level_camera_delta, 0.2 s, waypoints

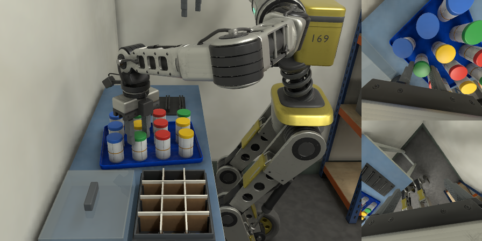R 44 266 1365, 0 100 0, 47 0 88, 110. L -105 462 748, 0 100 0, 69 0 72, 39. Base. Camera 533, 0 48 87, 100 -1 0

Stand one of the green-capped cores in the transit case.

R500500500 L500481500500500500495 B500500500
